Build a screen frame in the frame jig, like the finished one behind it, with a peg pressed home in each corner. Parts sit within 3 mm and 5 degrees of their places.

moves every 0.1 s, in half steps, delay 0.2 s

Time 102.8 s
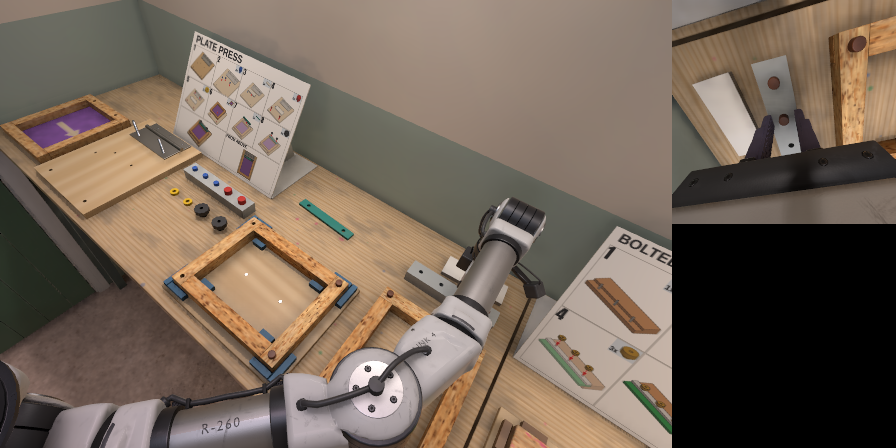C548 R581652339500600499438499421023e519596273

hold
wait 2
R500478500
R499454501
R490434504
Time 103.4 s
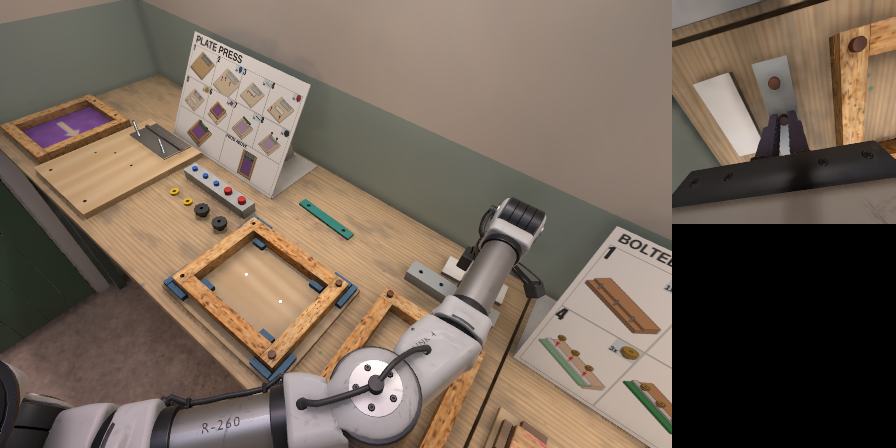C548 R581652339500600499438499421013e519596273

R478432506
R454446514
R431464524
R416482529
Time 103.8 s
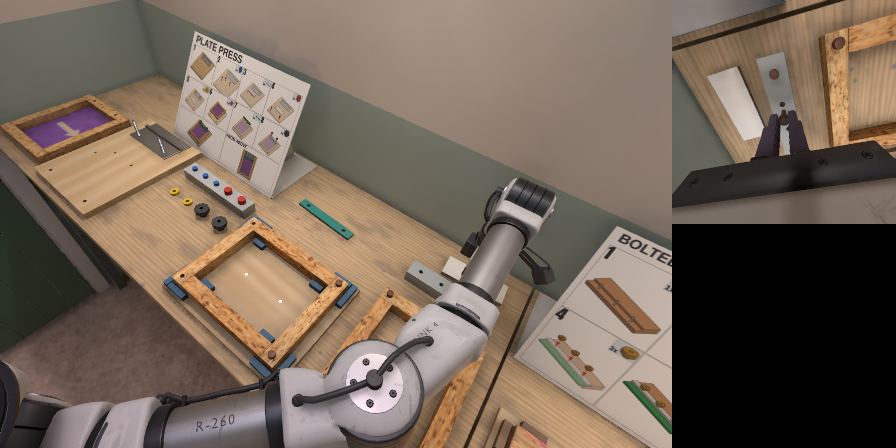C548 R579641339500600499438499421013e519590273

R412490530
R412496530
R413498529
R413502529
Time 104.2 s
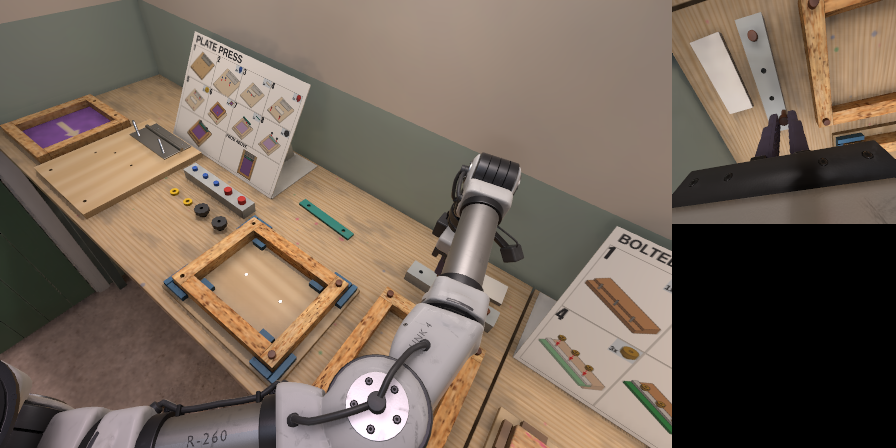C548 R561636346500600499438500421013e519586266

R412502527
R413502529
R415500530
R414502533
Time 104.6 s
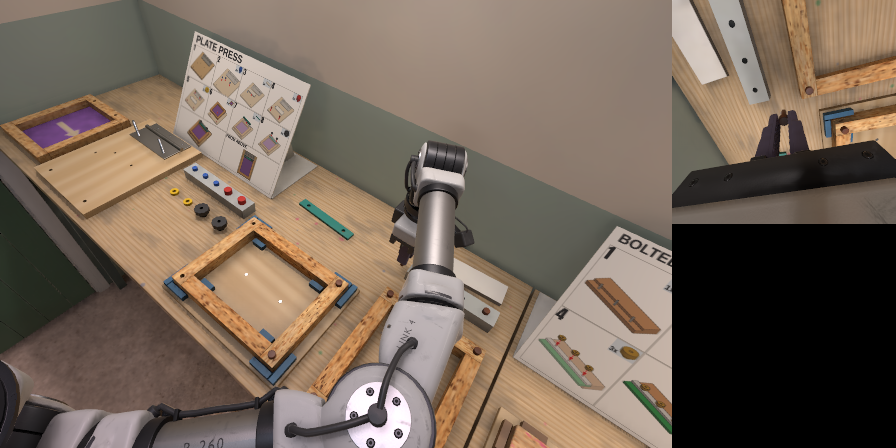C548 R543636351500600499438499421013e518585265

R414504533
R412504533
R412504533
R412504533
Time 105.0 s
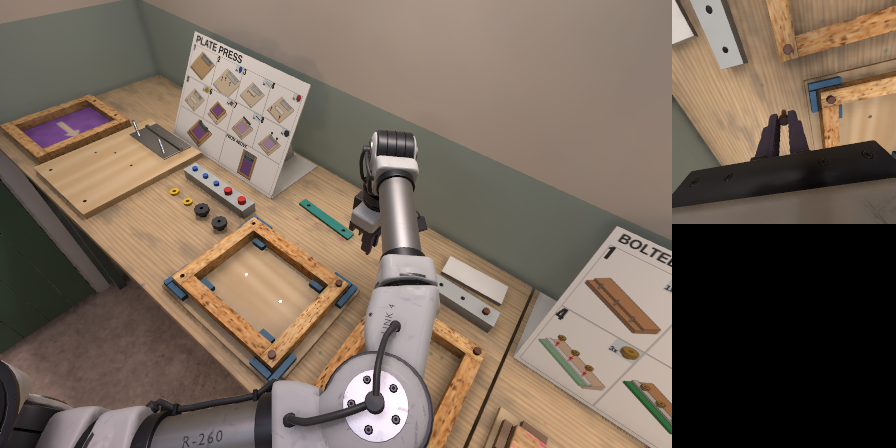C548 R526636358500600499438499421013e518583269

R413504532
R414504533
R416502535
R413502535
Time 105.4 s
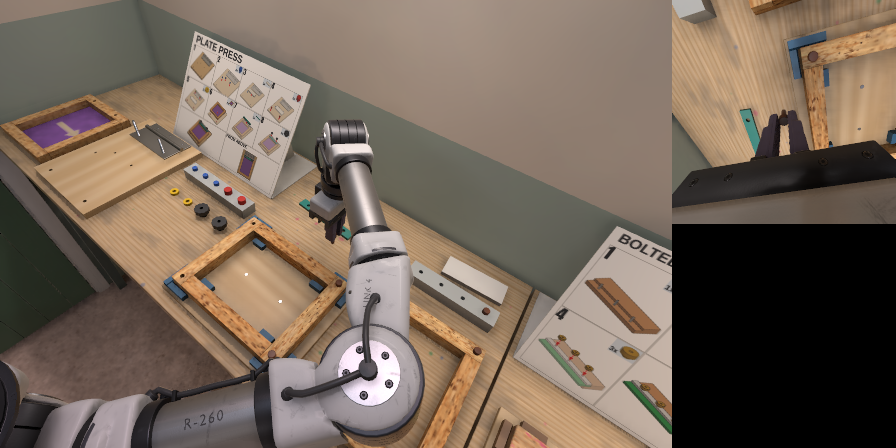C548 R507637365500600499438499421013e516582276

R412502530
R415500528
R420498528
R426500525
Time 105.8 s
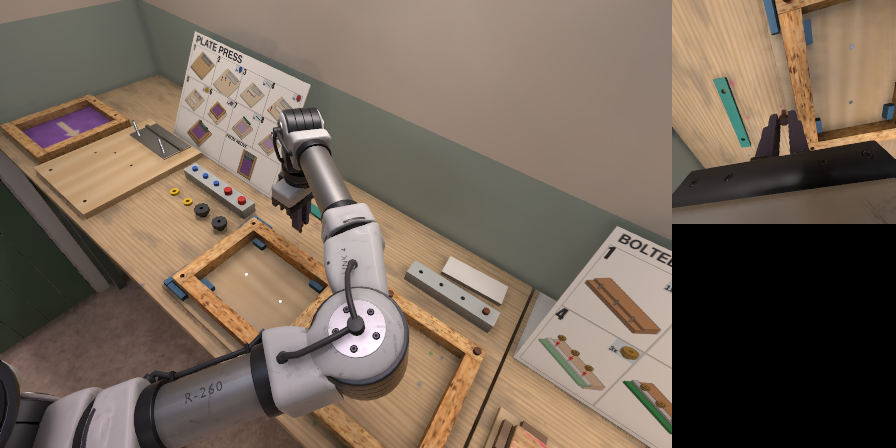C548 R490638372500600499438499421013e514581286

R431504524
R441508521
R451512520
R461514516
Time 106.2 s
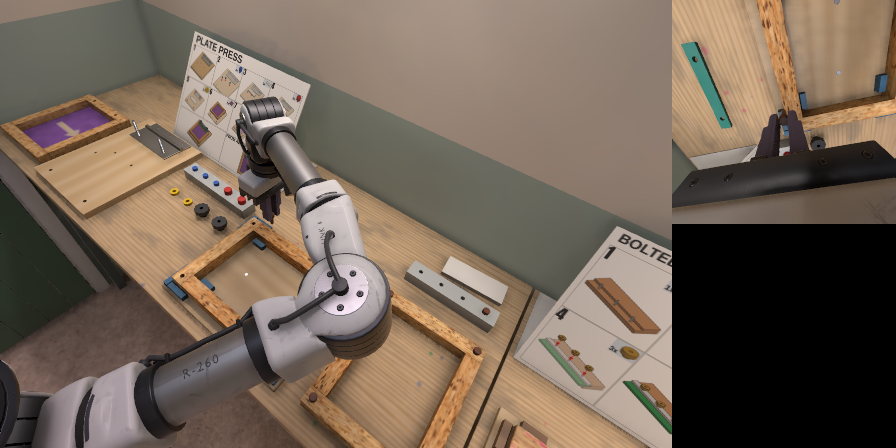C548 R476638376500600499438499421013e511580293

R468516512
R481512506
R493506504
hold
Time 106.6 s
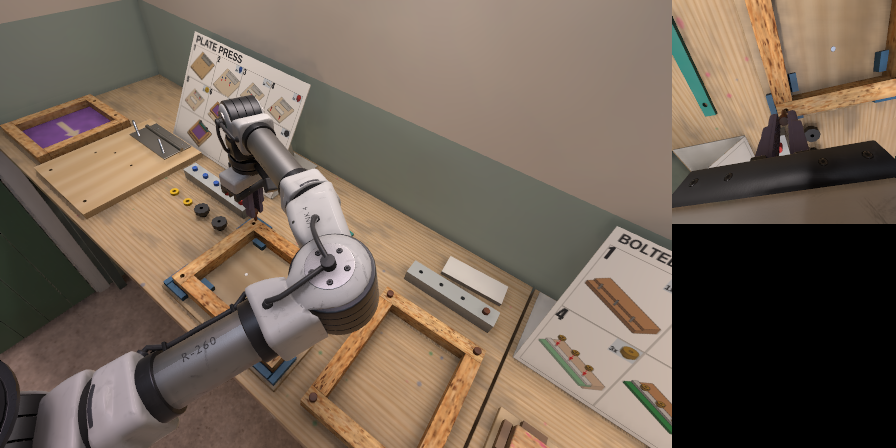C548 R467641380500600499438499421013e508581300

R500500500
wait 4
R500502500
R501506501
R500508500
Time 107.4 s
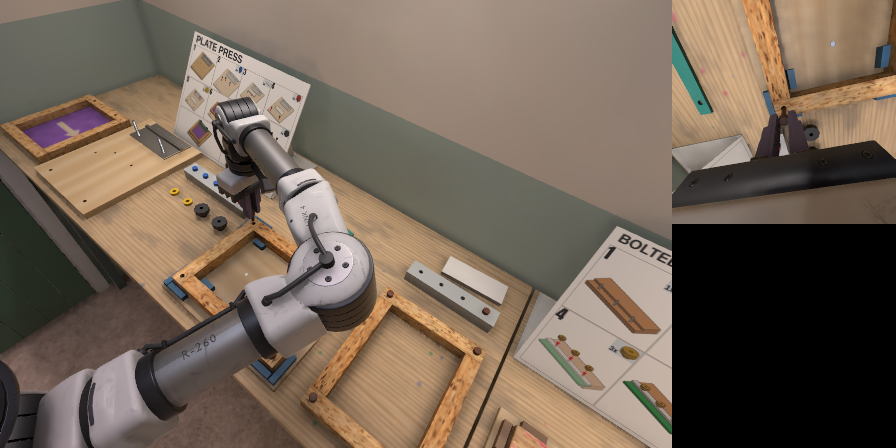C548 R466641380500600499438499421013e508582300

R500508500
R501508499
R501510499
R500510500
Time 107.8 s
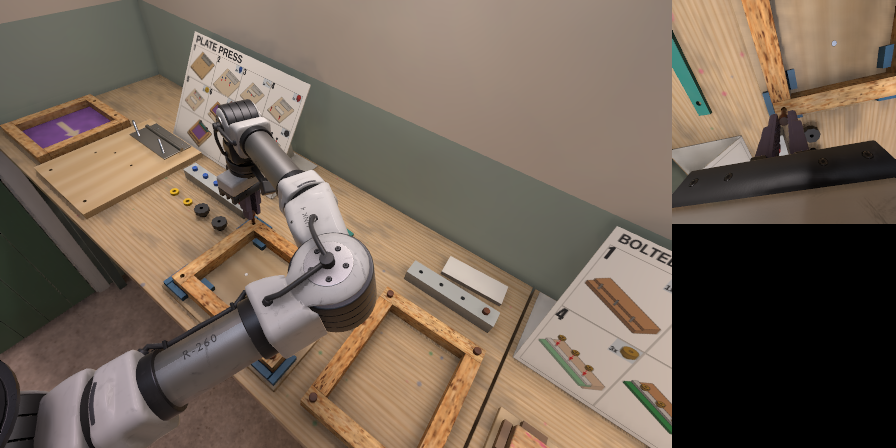C548 R466642380500600499438499421013e508582300

R499510499
R497508500
R497508500
R499510501
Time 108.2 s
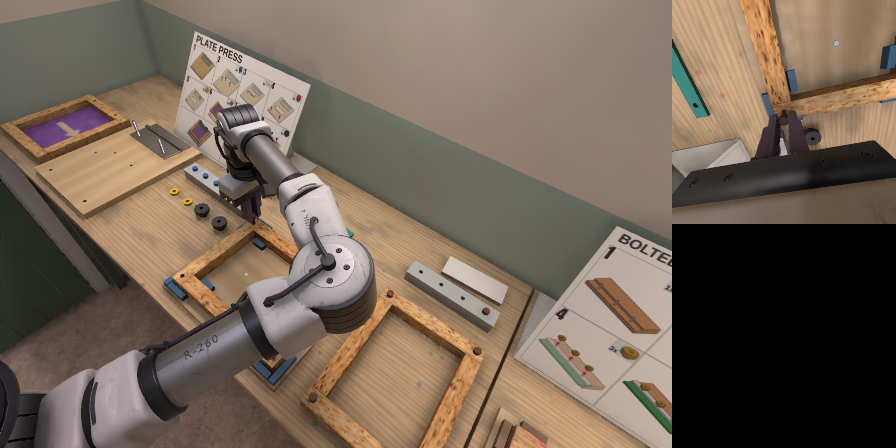C548 R466645380500600499438499421013e508583300

R500512500
R500512500
R500512500
R500512500
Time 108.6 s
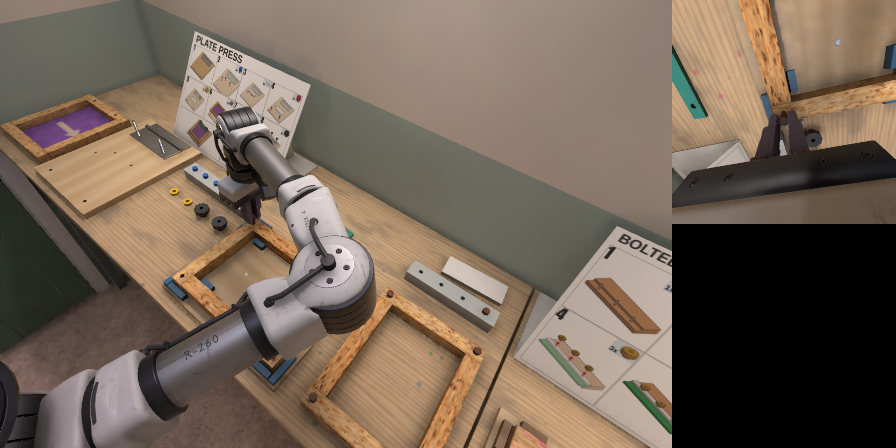C548 R466646380500600500438500421013e508584300

R500510500
R500510500
R500510500
hold
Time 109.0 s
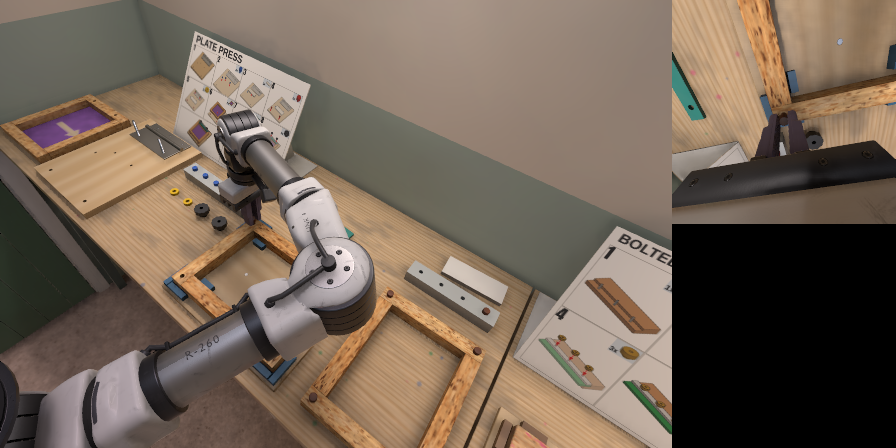C548 R466647380500600500438500421013e509584301

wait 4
R500506500
R500504500500500500514
R500502500500500500508
hold
hold
hold
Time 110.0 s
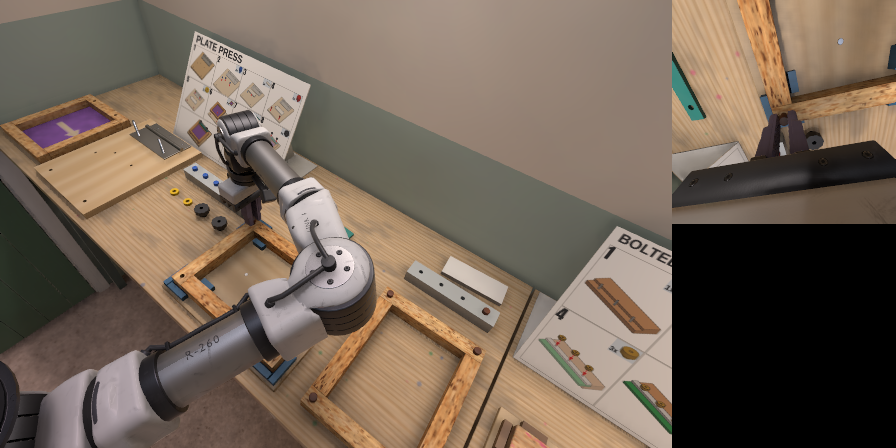C548 R466647380500600500438500421018e509584300

R499492499
R499486499
R500486500
R500490500
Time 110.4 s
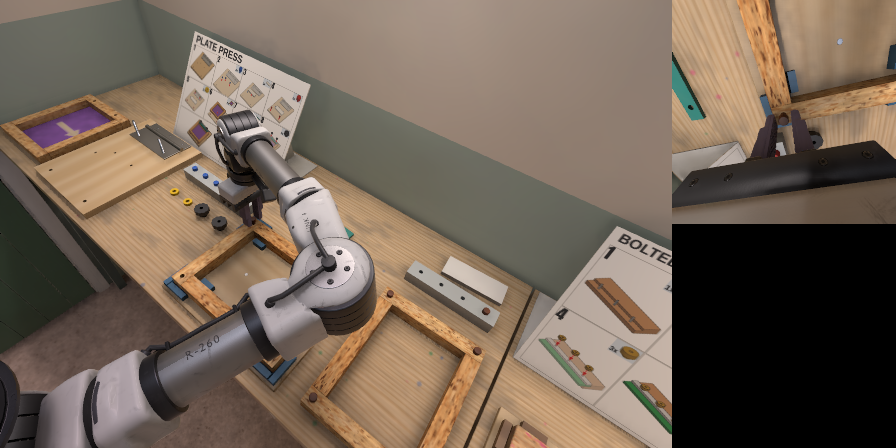C548 R466647380500600500438500421021e509584300

R500494500
hold
hold
R500500500500500500479
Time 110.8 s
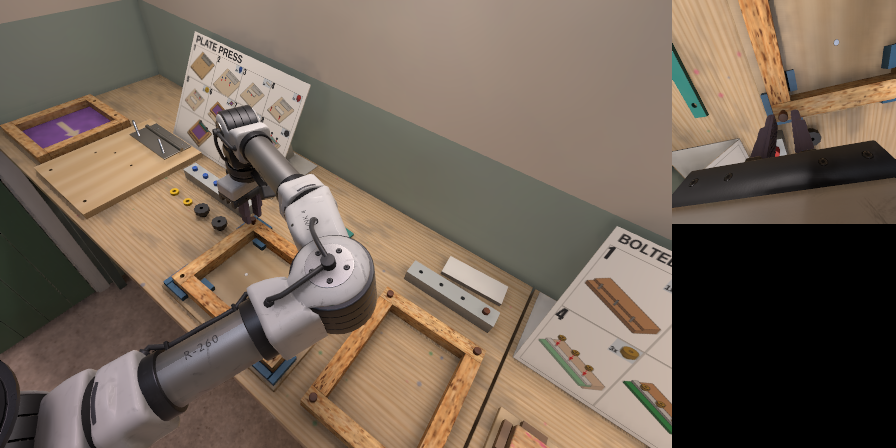C548 R466645380500600500438500421021e508583300

hold
hold
hold
hold
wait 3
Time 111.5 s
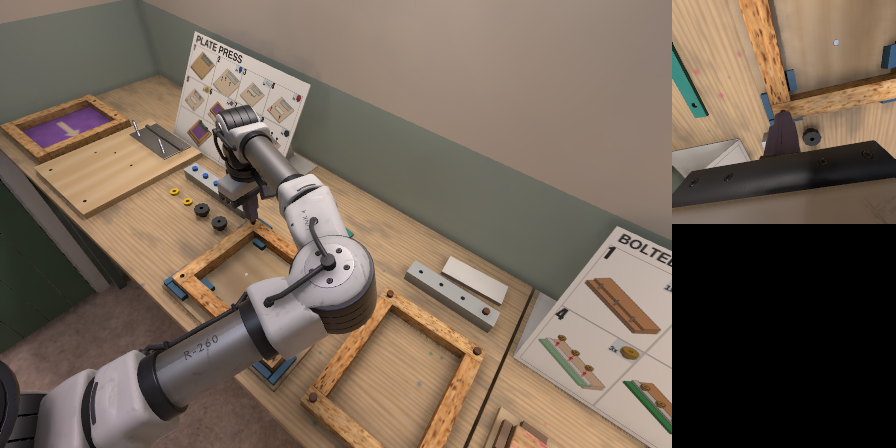C548 R466645380500600500438500421000e508583300

R500504500
R500508500
R500514500
R500516500
R500522500
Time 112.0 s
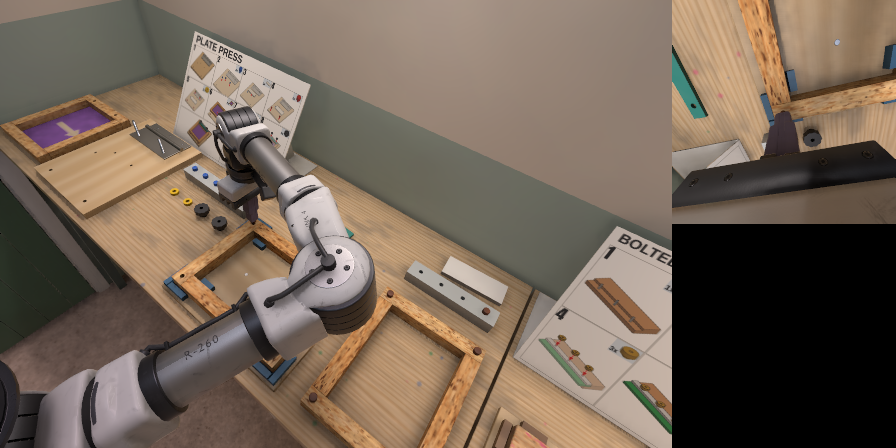C548 R466645380500600500438500421000e508583300

R500526500
R500528500
R500528500
R500526500
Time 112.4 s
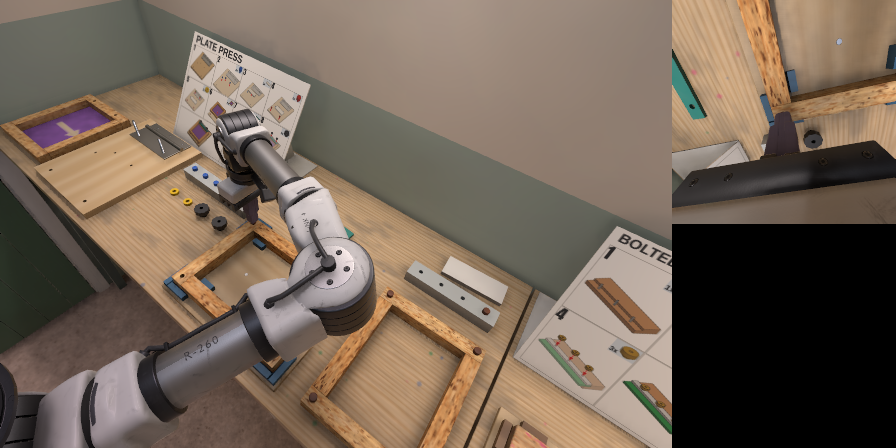C548 R466647380500600500438500421000e509584300

R500528500
R500532500
R500534500
R500536500
R500538500
hold
